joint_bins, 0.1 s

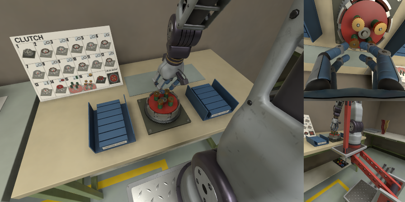R joints 6 5 138 9 25 -115, 668 -27 984, 22 4 -98, -18 98 0, 25, tips 18 -20 147, 18 20 147, -18 20 146, -18 -21 147. Torso joints 406. Base. Head -19 49. Camera 287 165 1374, 62 -21 -76, -32 -95 0

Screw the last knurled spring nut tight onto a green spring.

131 130 126 138 133 88 49 128 129 128 128 128 128 128 128 128 128 129 128 128 128 128 128 128 128
